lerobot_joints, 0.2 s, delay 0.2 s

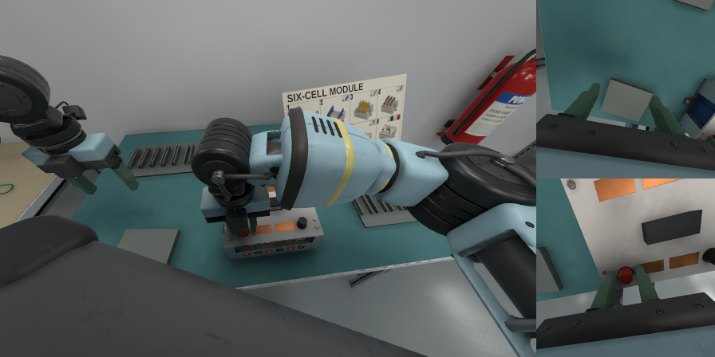R joints 112 -8 -85 98 -92 96 -99, 333 123 111, -1 -1 -100, 41 -91 1, 32. L joints 109 95 -70 131 100 -100 61, 320 426 162, -1 0 -100, 40 -92 0, 80. Torso joints 420. Base. Head 16 49. Camera 181 22 474, 63 18 -76, 28 -96 0
{"right_j1.pos": 112.1, "right_j2.pos": -7.7, "right_j3.pos": -84.8, "right_j4.pos": 97.7, "right_j5.pos": -91.8, "right_j6.pos": 96.4, "right_j7.pos": -98.7, "right_grip.pos": 29, "left_j1.pos": 109.0, "left_j2.pos": 94.6, "left_j3.pos": -70.5, "left_j4.pos": 130.9, "left_j5.pos": 99.5, "left_j6.pos": -100.0, "left_j7.pos": 61.1, "left_grip.pos": 73, "t1.pos": 420.3, "forward.pos": 0.0, "left.pos": 0.0, "turn_left.pos": 0.0, "pan.pos": 16.4, "tilt.pos": 49.3}

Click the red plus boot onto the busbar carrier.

{"right_j1.pos": 116.3, "right_j2.pos": -7.2, "right_j3.pos": -82.1, "right_j4.pos": 97.7, "right_j5.pos": -87.9, "right_j6.pos": 98.0, "right_j7.pos": -98.8, "right_grip.pos": 29, "left_j1.pos": 109.1, "left_j2.pos": 94.6, "left_j3.pos": -70.3, "left_j4.pos": 131.0, "left_j5.pos": 99.6, "left_j6.pos": -100.1, "left_j7.pos": 61.1, "left_grip.pos": 73, "t1.pos": 419.7, "forward.pos": 0.0, "left.pos": -0.1, "turn_left.pos": 0.0, "pan.pos": 16.4, "tilt.pos": 49.3}
